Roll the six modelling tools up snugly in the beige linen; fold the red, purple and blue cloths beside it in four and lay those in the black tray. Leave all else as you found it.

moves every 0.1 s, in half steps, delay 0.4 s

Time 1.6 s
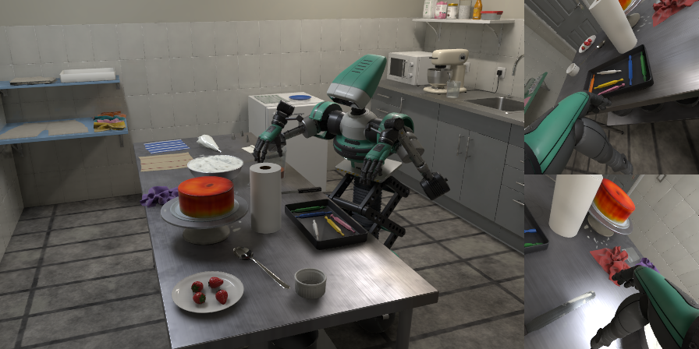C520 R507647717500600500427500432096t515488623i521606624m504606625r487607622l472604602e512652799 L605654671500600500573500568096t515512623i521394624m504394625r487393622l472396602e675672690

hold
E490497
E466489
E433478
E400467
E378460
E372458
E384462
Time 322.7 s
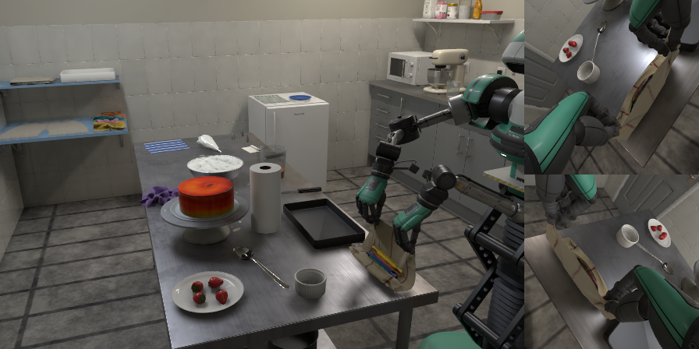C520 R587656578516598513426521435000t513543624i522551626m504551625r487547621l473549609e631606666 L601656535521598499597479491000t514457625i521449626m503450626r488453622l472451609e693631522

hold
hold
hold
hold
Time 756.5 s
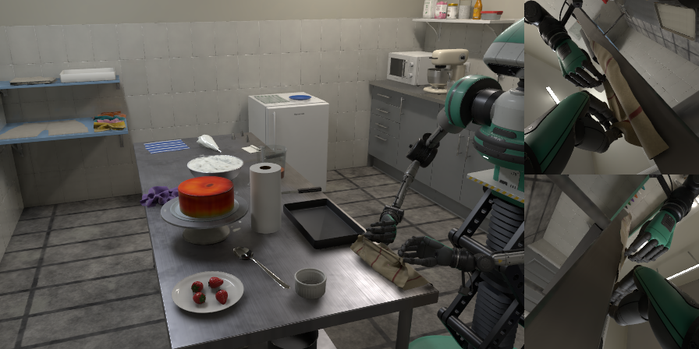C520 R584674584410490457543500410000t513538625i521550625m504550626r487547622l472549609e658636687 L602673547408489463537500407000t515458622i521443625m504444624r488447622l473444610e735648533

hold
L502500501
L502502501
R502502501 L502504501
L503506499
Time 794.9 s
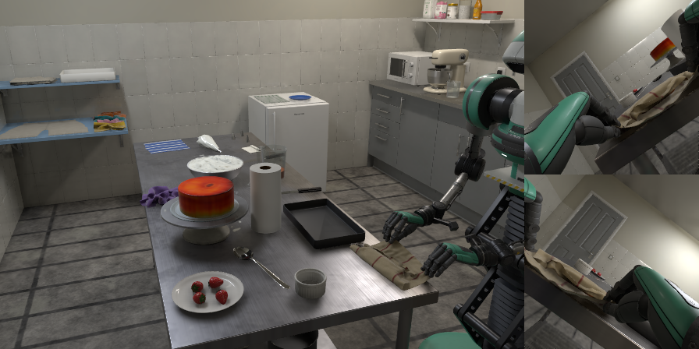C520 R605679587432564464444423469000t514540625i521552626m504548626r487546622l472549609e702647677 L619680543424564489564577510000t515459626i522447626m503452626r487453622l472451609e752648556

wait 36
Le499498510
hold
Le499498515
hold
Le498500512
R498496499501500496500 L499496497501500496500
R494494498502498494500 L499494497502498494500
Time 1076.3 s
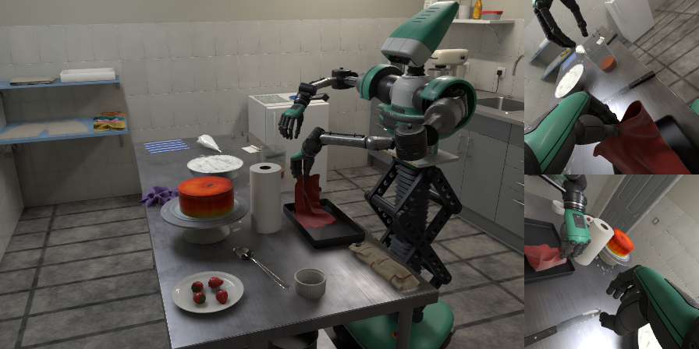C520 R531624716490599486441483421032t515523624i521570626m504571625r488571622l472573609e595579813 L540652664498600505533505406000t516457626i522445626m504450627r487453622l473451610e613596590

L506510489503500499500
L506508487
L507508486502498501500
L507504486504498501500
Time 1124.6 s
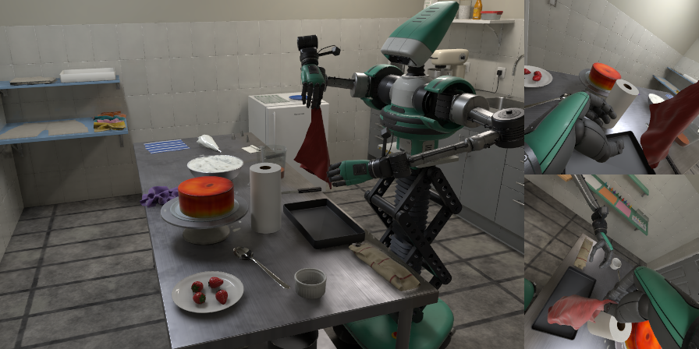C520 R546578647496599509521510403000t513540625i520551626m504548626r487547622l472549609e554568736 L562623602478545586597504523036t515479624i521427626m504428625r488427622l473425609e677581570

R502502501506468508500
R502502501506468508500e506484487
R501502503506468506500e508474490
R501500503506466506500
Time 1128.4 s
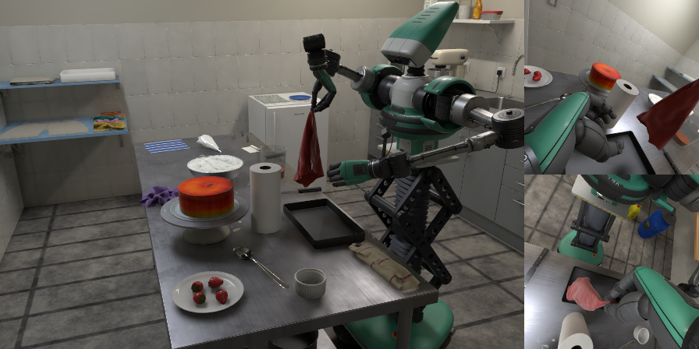C520 R546580648457590500590543499000t513541625i521551626m504549626r487547622l472549609e564550720 L562623602478545586597504523036t515479624i521427626m504428625r488427622l473425609e677581570

Le499502502
Le499502502
Le499500502
Le499500502
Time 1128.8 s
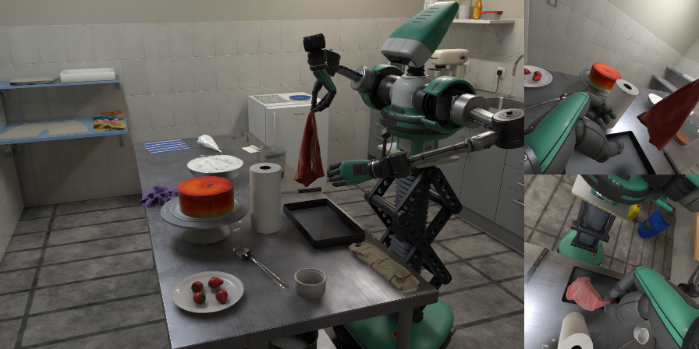C520 R546580648457590500590543499000t513541625i521551626m504549626r487547622l472549609e564550720 L562623602478545586597504523036t515479624i521427626m504428625r488427622l473425609e677581570

Le499500502
Le499502502
Le499502502
Le499502502
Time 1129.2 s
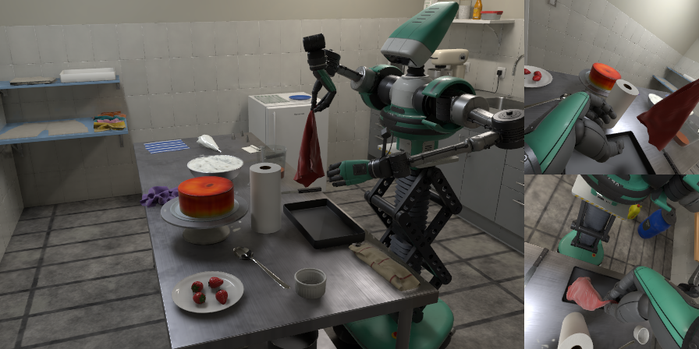C520 R546580648457590500590543499000t513541625i521551626m504549626r487547622l472549609e564550720 L562623602478545586597504523036t515479624i521427626m504428625r488427622l473425609e677581570

Le499502502
Le499502502
Le499502502
Le499500502
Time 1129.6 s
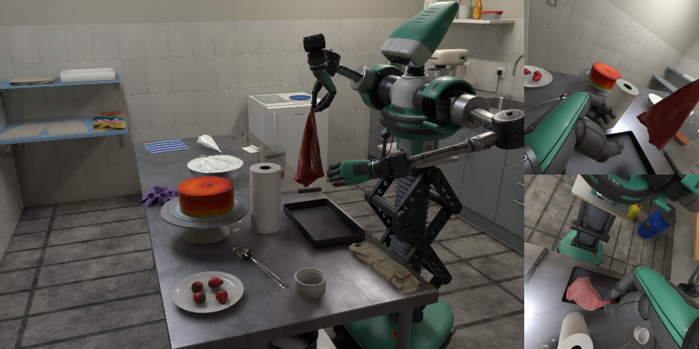C520 R546580648457590500590543499000t513541625i521551626m504549626r487547622l472549609e564550720 L562623602478545586597504523036t515479624i521427626m504428625r488427622l473425609e677582570

Le499500502
Le506522502
Re500500500 Le501512503
Re497496501 Le511536506
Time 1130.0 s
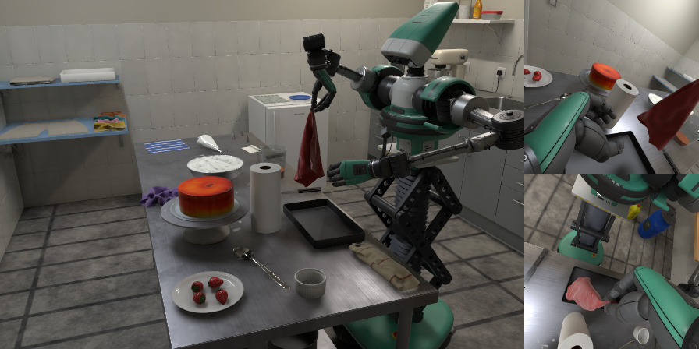C520 R546580648457590500590543499000t513541625i521551626m504549626r487547622l472549609e564550720 L562623602478545586597504523036t515479624i521427626m504428625r488427622l473425609e677582570

Le521628532
Le516716563
hold
hold
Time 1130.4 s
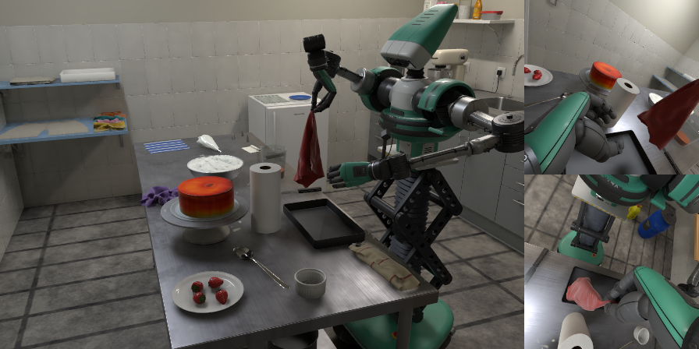C520 R546580648457590500590543499000t513541625i521551626m504549626r487547622l472549609e564550720 L562623602478545586597504523036t515479624i521427626m504428625r488427622l473425609e677583570

hold
hold
hold
hold
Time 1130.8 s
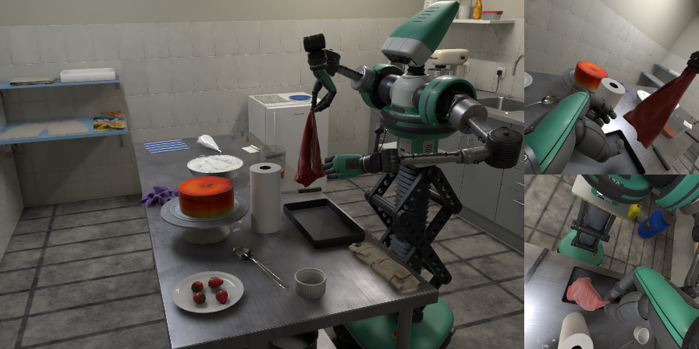C520 R545580648457590500590543499000t513541625i521551626m504549626r487547622l472549609e564550721 L560621609483544588599506516036t515479624i521427626m504428625r488427622l473425609e678607576

hold
hold
R502498501
hold
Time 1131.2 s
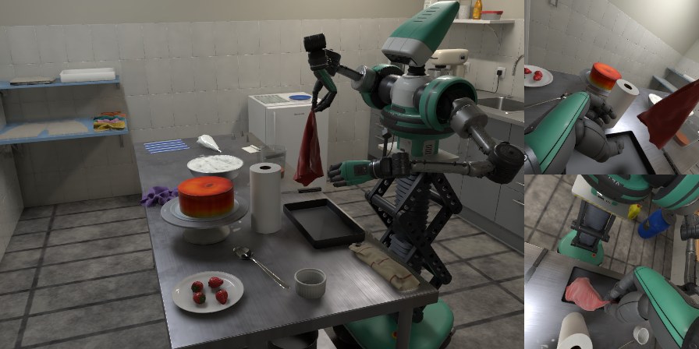C520 R546580648457590500590543499000t513541625i521551626m504549626r487547622l472549609e564550720 L562623602477545586597504523036t515479624i521427626m504428625r488427622l473425609e680610578

hold
hold
hold
hold
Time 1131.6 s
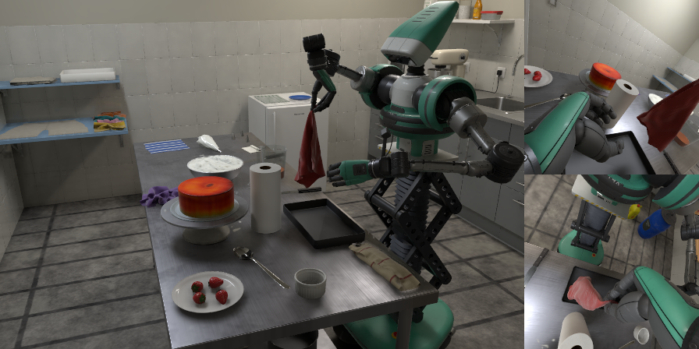C520 R546580648457590500590543499000t513541625i521551626m504549626r487547622l472549609e564550721 L562623602478545586597504523036t515479624i521427626m504428625r488427622l473425609e679610578

hold
hold
hold
hold
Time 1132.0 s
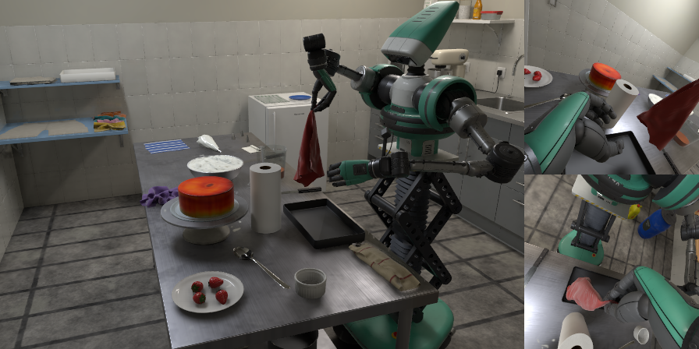C520 R546580648457590500590543499000t513541625i521551626m504549626r487547622l472549609e564550721 L562623602478545586597504523036t515479624i521427626m504428625r488427622l473425609e679610578

hold
hold
hold
hold
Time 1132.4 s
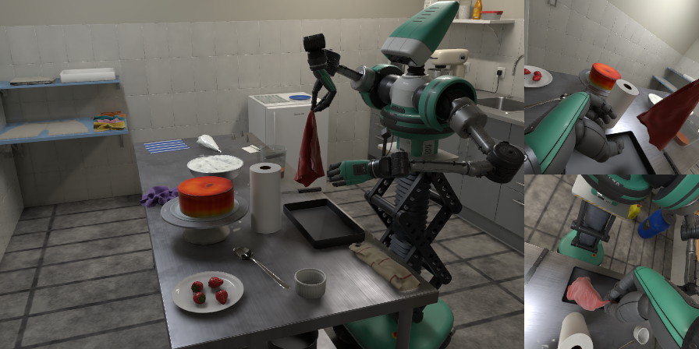C520 R546580648457590500590543499000t513541625i521551626m504549626r487547622l472549609e564550721 L562623602478545586597504523036t515479624i521427626m504428625r488427622l473425609e679610578

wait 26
L496500507t500498500i500503500m500501500r500502500
L488500515498502499500r500504500l500504500
L480502527497504497500t501492499i500505499m500502499
L472502537495506496500t500499500i500502500m500501500
L465504547495506496500t501494499i500505499m500502500
L461506552495506496500t500501500i499500500
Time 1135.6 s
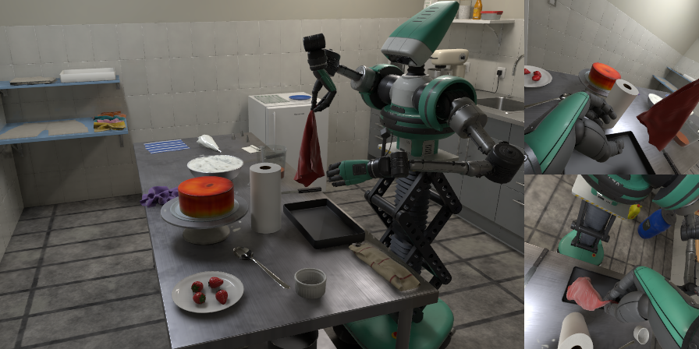C520 R546580648457590500590543499000t513541625i521551626m504549626r487547622l472549609e564550721 L560623604479546586597504522033t515477624i521430626m504429625r488430622l473427610e678610578

L460506556495506496500t500498500i500501500m500501500
L460504556492506497500t499502501i500498500m500501500
L463504551494506498500
L469504547496504499500i500499500
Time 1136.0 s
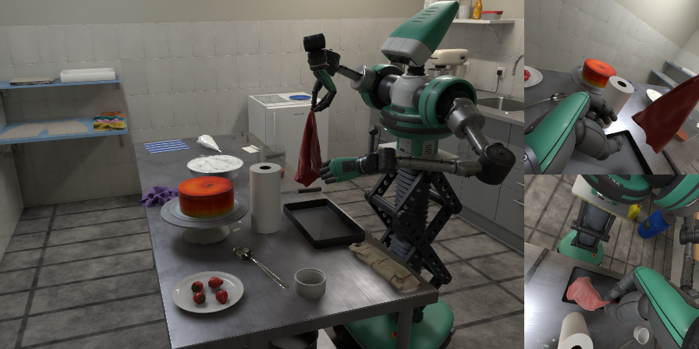C520 R546580648457590500590543499000t513541625i521551626m504549626r487547622l472549609e564550721 L554625613484549586598502518026t516473624i521434625m504430625r488431622l473429610e670612577

L477506541498502499500
L483506537498502499500
L486508533
L488508530
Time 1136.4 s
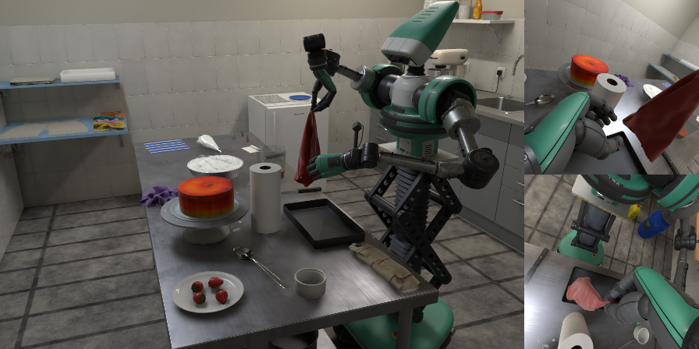C520 R546580648457590500590543499000t513541625i521551626m504549626r487547622l472549609e564550721 L546626625489552584599500513028t515475625i521432625m504431625r488431622l473429610e660615579

L491508526
L492506523
L494504517
L499502510
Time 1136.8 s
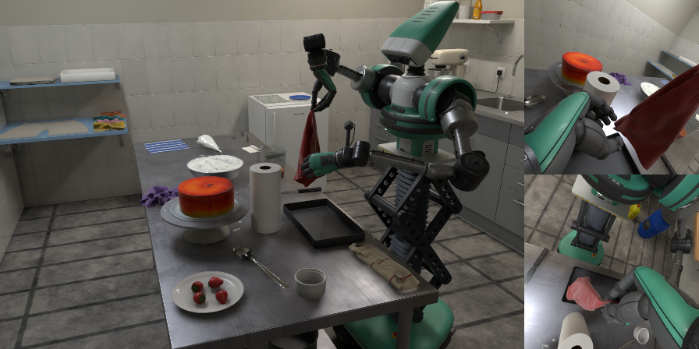C520 R546580648457590500590543499000t513541625i521551626m504549626r487547622l472549609e564550721 L543628631490553584599500512028t515475625i521432625m504431625r488431622l473429610e655618580

L501500504
hold
hold
hold
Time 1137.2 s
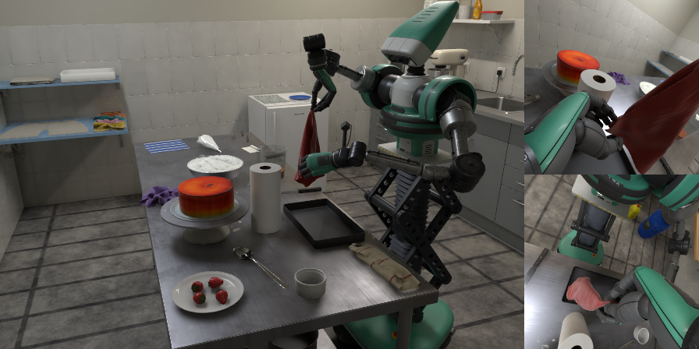C520 R546580648457590500590543499000t513541625i520551626m504549626r487547622l472549609e564550721 L542629634490553584599500512028t515475625i521432625m504431625r488431622l473429610e654619581

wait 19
Lt500498500i500501500m500501500r500503500l500501500
L497500501t500494500i500505500m500505500r500506500l500505500
L496500499r500506500
L496500499t500495500i500505500m500505500r500506500l500505500
L496500499t500495500i500505500m500505500r500506500l500506500
Lt500495500i500505500m500505500r500506500l500506500
Lt500495500i500505500m500505500r500506499l500506500
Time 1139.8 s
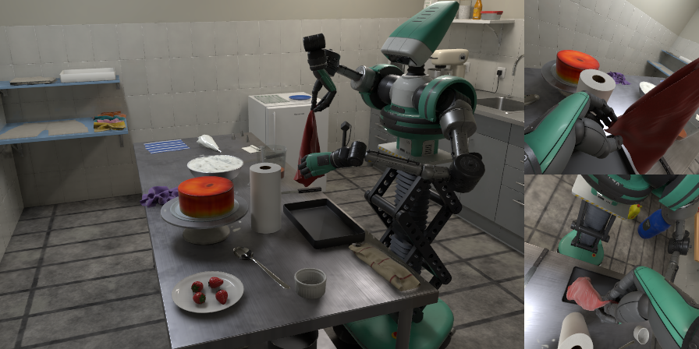C520 R546580648457590500590543499000t513541625i521551626m504549626r487547622l472549609e564550721 L542629634489553584599500512020t515470625i521436625m504435625r488436622l473433610e653619581

L500500500t500495500i500505500m500505500r500506499l500506500
Lt500495500i500505500m500505500r500506500l500506500
Lt500495500i500505500m500505500r500504500l500506500
Lt500495500i500506500m500505500r500503500l500505500
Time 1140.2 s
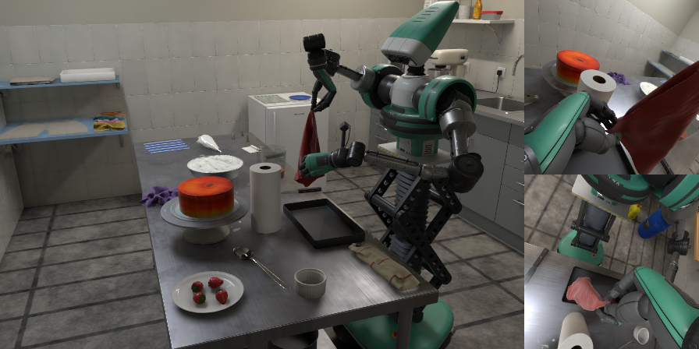C520 R546580648457590500590543499000t513541625i521551626m504549626r487547622l472549609e564550721 L541629634489553584599500512008t515464625i521441625m504441625r488443622l473440610e653619582

Lt500493500i500506500m500505500r500505500l500506499
Li500508498m500506500
Lt500494498i500505498m500502499
Lt501486495i499510496m501506497
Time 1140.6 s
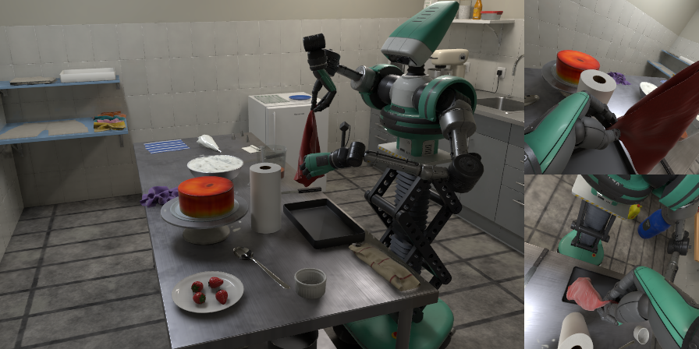C520 R546580648457590500590543499000t513541625i521551626m504549626r487547622l472549609e564550721 L541629634489553584599500512000t515461625i521446626m504447626r488449622l472447610e653619582

Lt502478492i498513495m501507496
Lt503473491i498513495m501508497
hold
hold
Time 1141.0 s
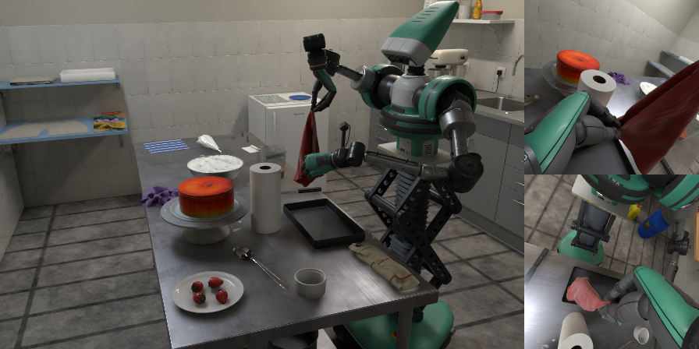C520 R546580648457590500590543499000t513541625i521551626m504549626r487547622l472549609e564550721 L541629634489553584599500512000t514463626i522449626m504449626r488453622l472451609e653619582

hold
hold
hold
hold
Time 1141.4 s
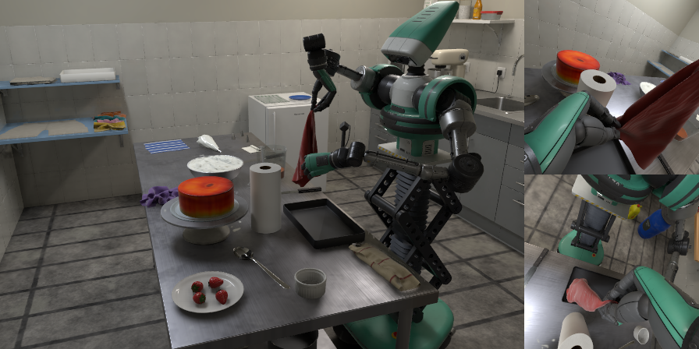C520 R546580648457590500590543499000t513541625i521551626m504549626r487547622l472549609e564550721 L541629634489553584599500512000t513461626i521449626m505450626r488453622l472451609e653619582

hold
hold
hold
hold
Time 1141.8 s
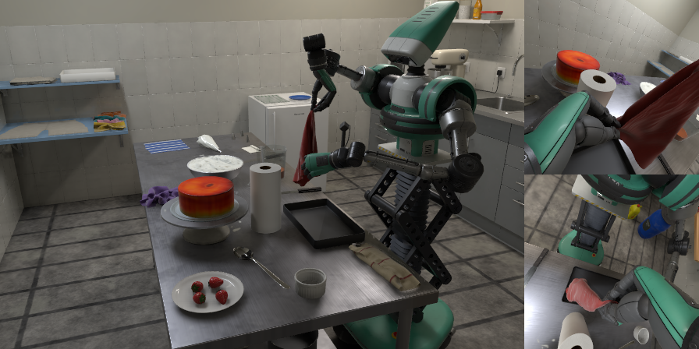C520 R546580648457590500590543499000t513541625i521551626m504549626r487547622l472549609e564550721 L541629634489553584599500512000t513461626i521449626m505450626r488453622l472451609e653619582

hold
hold
hold
hold
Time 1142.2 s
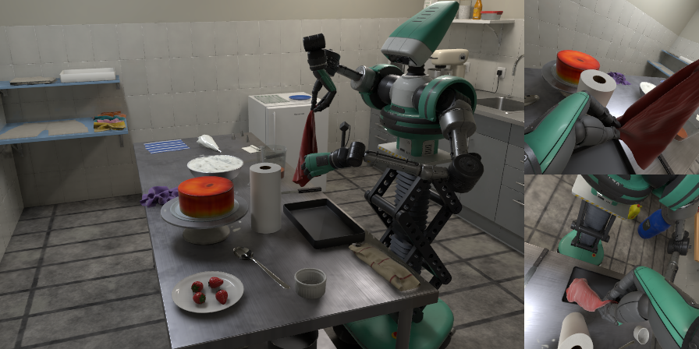C520 R546580648457590500590543499000t513541625i521551626m504549626r487547622l472549609e564550721 L541629634489553584599500512000t513461626i521449626m505450626r488453622l472451609e653619582

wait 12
R499500502 L503498499498498499500
R500502506 L505494498494496500500
R498502512 L508488496489494501500
R495504515 L508482494485490501500
R493506521503500499500 L511478491483488500500
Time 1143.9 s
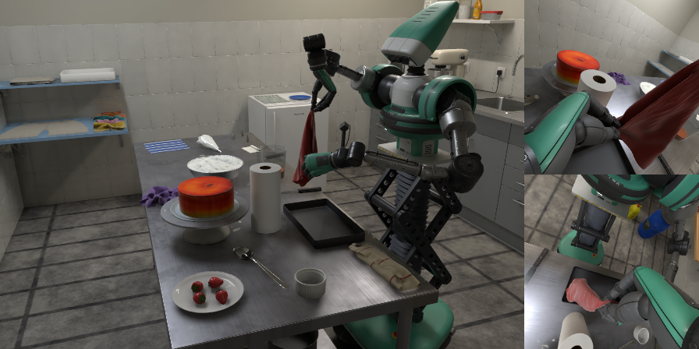C520 R546580648457590500590543499000t513541625i521551626m504549626r487547622l472549609e564550721 L541629634489553584599500512000t513461626i521449626m505450626r488453622l472451609e653619581

R492508523 L514476490478488501500
R493508525 L515476493477488500500
R493510525500498500500 L515476494477488500500
R493510527 L513476498477490500500
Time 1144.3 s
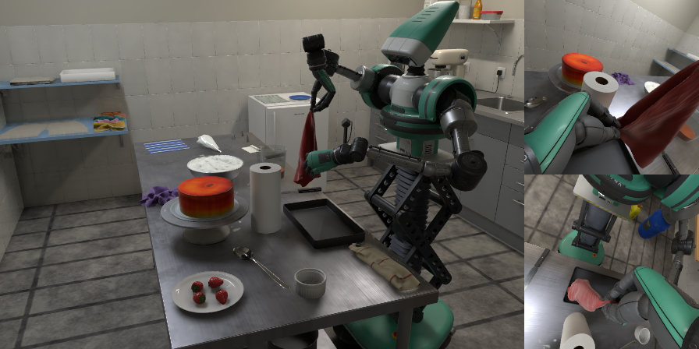C520 R545581651457590500590543499000t513541625i520551626m504549626r487547622l472549609e562550724 L542627633485560578598502518000t513461626i521449626m505451626r488453622l472451609e655615578

R491512526500496500500e492504529 L513476500477492500500
R491512526500496500500e494502530 L511478499475492500500e495480490
R492514529500496500500e492504529 L511478499474492502500
R492514529500496500500 L511476499474492502500
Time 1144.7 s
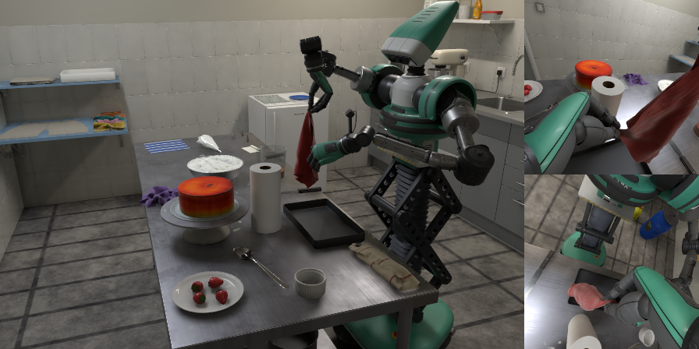C520 R543583657457590501591543500000t513541625i520551626m504549626r487547622l472549609e560552729 L545622630477573564596506527000t513461626i521449626m505451626r488453622l472451609e657609575

R490516528501496498500 L510476501477492500500
R491514526501496498500 L508476503477492500500
R491516526500496500500 L508478503475492500500
R491518526500496500500 L508478503474492502500
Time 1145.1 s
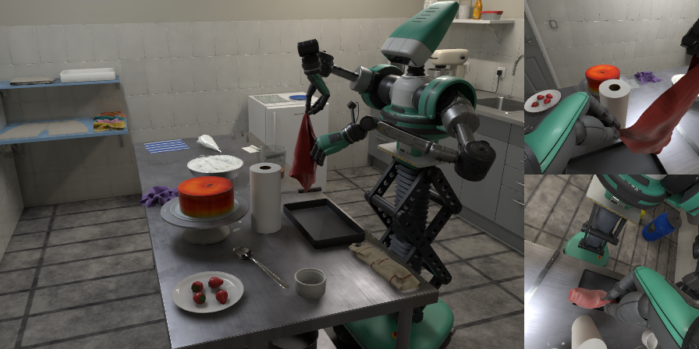C520 R541586663457590499590543503000t513541625i520551626m504549626r487547622l472549609e558553735 L548618630473583548594513531000t513461626i521449626m505451626r488453622l472451609e656606574

R492520525500496500500 L508478507474492502500
R492524523500496500500 L508478509474494502500
R494528523500496500500 L505480510474494502500
R492528523500496500500 L503480510474494502500
